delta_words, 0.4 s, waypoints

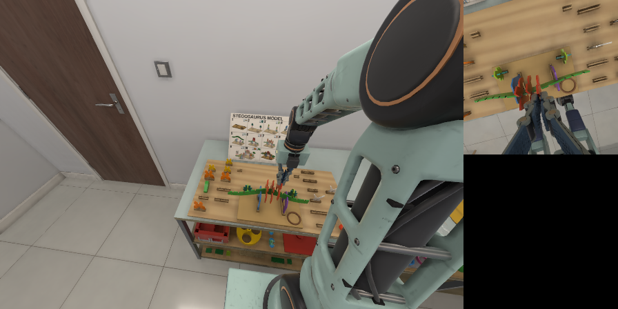R 202 503 388, 0 100 0, 99 0 -14, 3. Base. Camera 736, 0 68 73, 100 0 0

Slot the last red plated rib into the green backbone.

R down 7 away 1 close 3 B500500500
